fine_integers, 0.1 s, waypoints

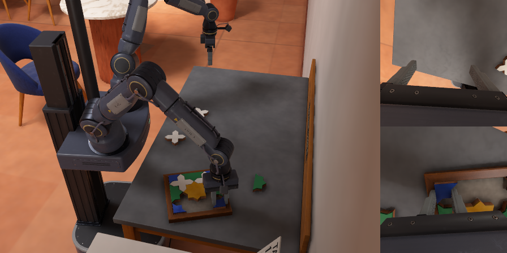R 509 -382 32, 0 0 -100, -97 -25 0, 30. L 423 417 163, 1 1 -100, 7 -100 -1, 110. Base. Camera 530 -1277 1044, -10 79 -61, 99 10 -3
50892,-38170,3194,-24789,19268,-47,2989,42347,41699,16300,-31340,-1019,-104,10969,0,0,0

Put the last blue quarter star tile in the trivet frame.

50878,-38165,3141,-24753,19399,43,4089,42328,41687,16389,-31337,-1018,-102,10917,1,0,10
